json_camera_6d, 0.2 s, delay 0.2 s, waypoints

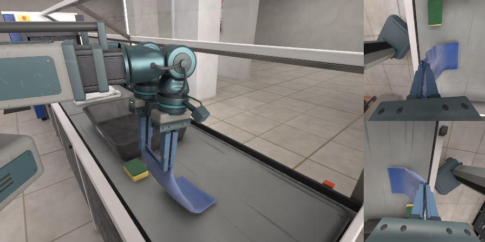R -35 104 488, -10 93 34, -77 15 -62, 5. L -103 66 570, -9 93 35, 77 -15 62, 7. Camera 529, -1 -91 -42
{"right": {"position": [-0.035, 0.104, 0.488], "rotation": [0.628, 0.327, -0.707, -0.772, 0.146, -0.618], "gripper": 0.005}, "left": {"position": [-0.103, 0.066, 0.570], "rotation": [-0.629, -0.324, 0.706, 0.772, -0.154, 0.617], "gripper": 0.007}}

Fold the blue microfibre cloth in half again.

{"right": {"position": [-0.035, 0.078, 0.476], "rotation": [0.628, 0.325, -0.707, -0.772, 0.146, -0.619], "gripper": 0.005}, "left": {"position": [-0.103, 0.040, 0.559], "rotation": [-0.630, -0.324, 0.706, 0.771, -0.153, 0.618], "gripper": 0.006}}
